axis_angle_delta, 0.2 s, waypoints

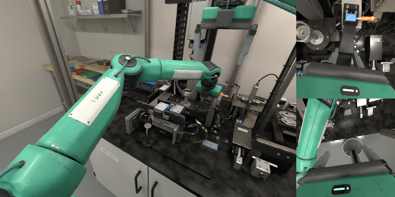R 569 102 498, 0 0 -100, 0 -100 0, 110. L 833 124 210, 40 -7 -91, -18 -98 -1, 46. Camera 132 51 585, 72 48 -50, 55 -84 0

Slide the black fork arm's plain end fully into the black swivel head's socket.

right position: 0.0 0.0 0.0; rotation: 0.58 -0.77 -0.28 0.1
left position: 0.3 -0.2 -0.4; rotation: -0.06 -0.76 0.65 2.7; gripper: 3.6
